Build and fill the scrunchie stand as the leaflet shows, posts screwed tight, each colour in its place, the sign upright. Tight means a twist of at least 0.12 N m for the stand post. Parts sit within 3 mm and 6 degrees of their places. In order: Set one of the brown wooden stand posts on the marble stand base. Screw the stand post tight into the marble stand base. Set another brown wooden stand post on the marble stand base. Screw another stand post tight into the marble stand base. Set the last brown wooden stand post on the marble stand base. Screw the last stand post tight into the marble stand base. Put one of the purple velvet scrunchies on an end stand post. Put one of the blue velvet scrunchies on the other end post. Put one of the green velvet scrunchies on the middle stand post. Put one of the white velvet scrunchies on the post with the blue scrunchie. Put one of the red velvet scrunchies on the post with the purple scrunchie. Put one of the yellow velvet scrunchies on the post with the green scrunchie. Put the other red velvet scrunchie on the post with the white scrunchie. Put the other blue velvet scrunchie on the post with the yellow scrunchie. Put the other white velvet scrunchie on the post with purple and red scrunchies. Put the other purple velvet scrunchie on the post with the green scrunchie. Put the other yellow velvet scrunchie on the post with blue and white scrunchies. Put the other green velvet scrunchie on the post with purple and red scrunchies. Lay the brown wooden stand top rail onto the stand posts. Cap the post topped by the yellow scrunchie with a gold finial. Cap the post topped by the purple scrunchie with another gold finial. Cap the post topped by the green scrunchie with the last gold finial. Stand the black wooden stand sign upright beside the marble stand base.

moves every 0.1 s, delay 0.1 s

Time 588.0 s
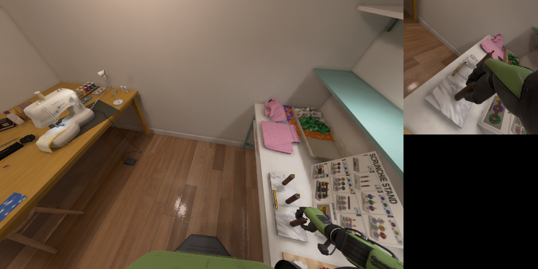C548 R612678278500600501504499600016t515532624i524563625m506563624r490540564e621576205 E505548

Rt505539480i497480492m499483492r500500497
Rt505540479i497478491m499481491r500500497
hold
R500499501500501500500r500500497
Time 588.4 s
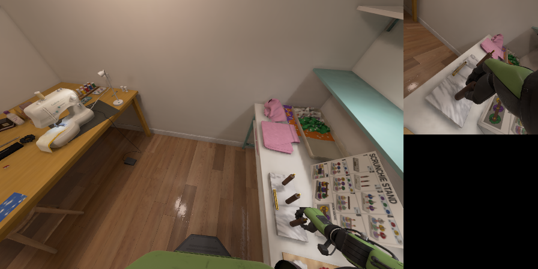C548 R612678278500600501504499600015t515532624i525561625m507563624r490540561e621576205 E505548

R499499501500503500500t505539480i495481492
R499499501500506500500t505538481m498482492r500501497
R499499501499510500500t505536482i495483493m498483492
R500499501499513501500t506535483
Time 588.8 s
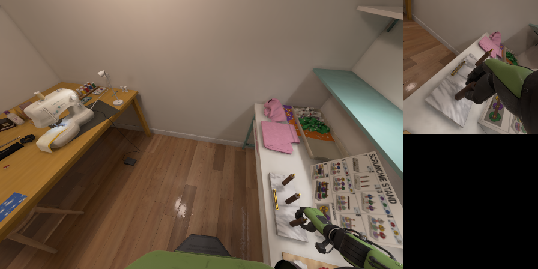C548 R612679278500600501513499599015t514532624i524561625m506563625r490541557e620577204 E505548

R500500501499515501500m499484492r500501499
R500500501499515500500
R500499501499515500500
R500499501500516500500t505534484m501485493r499501499
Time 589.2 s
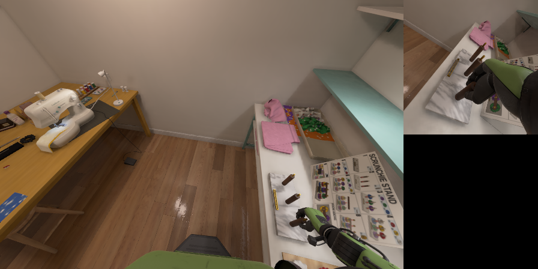C548 R612679278499600500534500594015t515532624i523562625m504562624r490542556e617581201 E505548

R500499501500516500500
R500499500500515500500t504532486i498484494m501487494
R500500500500515500500t504533485i498483494
R500500500500515499500t504534484m499486493
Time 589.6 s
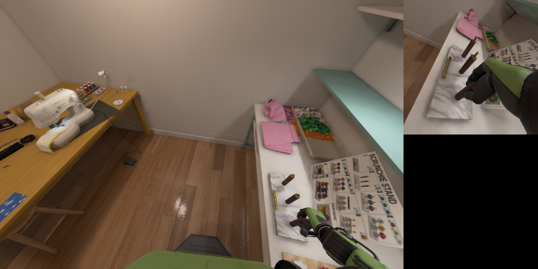C548 R612679278499600501554500584015t515532624i524562625m506562624r489543556e614587199 E505548

R500499500500512500500i497483493
R500499500500508500500
Rt504532485
R500499500
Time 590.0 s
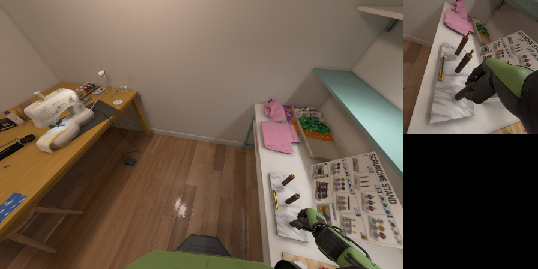C548 R612679278500600501565500576015t515532624i525561625m505562624r489543556e611591197 E505548

R500499500500500500500
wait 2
R500499500500503500500
R500499500500506500500
R500499500500511500500
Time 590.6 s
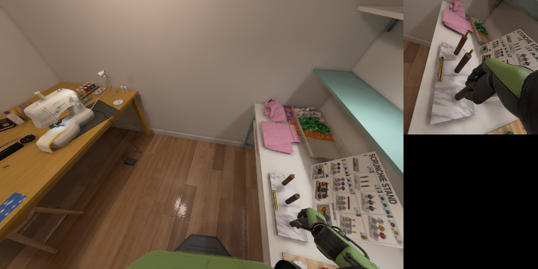C548 R612679278500600501568500573015t515532624i525561625m505562624r489543556e610592197 E505548

R500499500500514500500t503530487i496486494m501488494
R501499500500516500500t504533485i496484494m501486494
R501499500500516500500t503526489i497487495m501489495
R500499500500516500500t502526490m500490496
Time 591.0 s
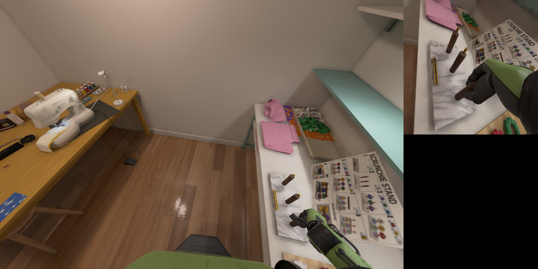C548 R612679278500600501582500557016t515532624i524562625m507562624r489543556e606599197 E505548

R500499500500515500500t503529488i497485495m499488495
R500499500500512500500t504532486i497484494m499487494
R500499499499508500500t504534484i497483493m499486493
R500499499500504500500
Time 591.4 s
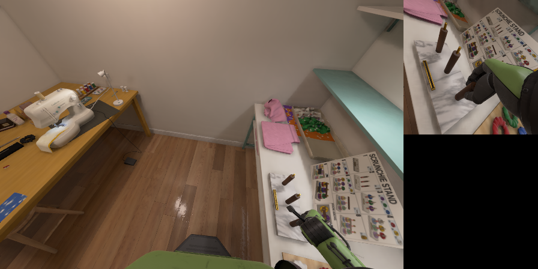C548 R612679278500600501591500541015t515531624i524561625m506562624r489543556e602604198 E505548

Rt504533485
hold
hold
R500499499499503500500
R500499500499506500500
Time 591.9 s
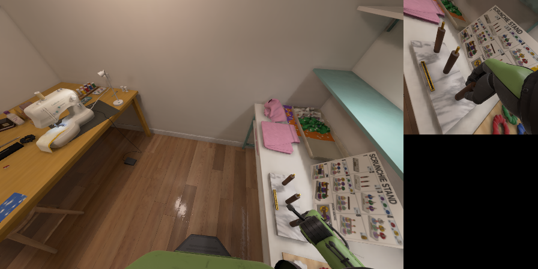C548 R612679278499600501592500540015t515531624i524561625m506562624r489543556e601605198 E505548

R500499499500510500500
R501499499500514500500
R501499499500516500500
R500499499500516500500
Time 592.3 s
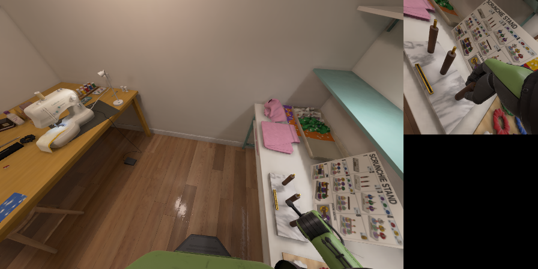C548 R612679278499600501597501524015t515531624i524560625m506562624r489543556e598610200 E505548

R500499499500516500500
R500499499499515500500
R500499499499512500500t505534484
R500499499500509500500
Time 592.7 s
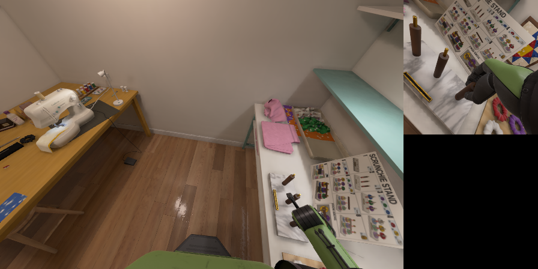C548 R613679278499600501600501502015t515531624i524560625m506562624r489543556e595615204 E505548

hold
hold
R500499499499503500500
R500499500499507500500
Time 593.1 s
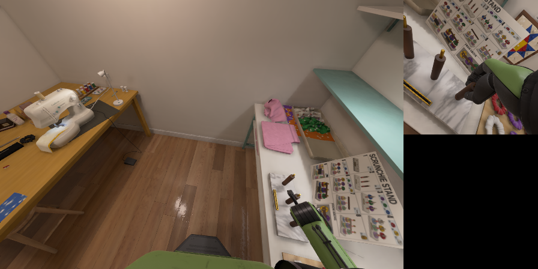C548 R613679278499600501600501496015t515531624i524560625m506562624r489543556e594616205 E505548

R500499500500511500500
R500499499500514499500
R500499499500515499500
R500499499500516499500
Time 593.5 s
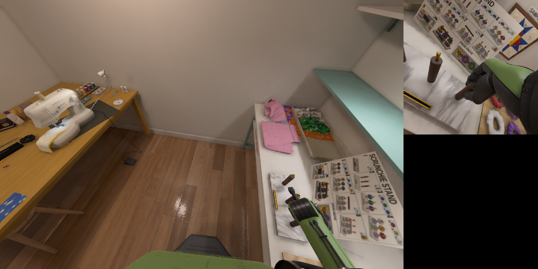C548 R613679278499600501598501479015t515531624i524560625m506562624r489543556e591619209 E505548

R500499499499516499500
R499499499499515499500
R499499499500512499500
R499499499500509499500
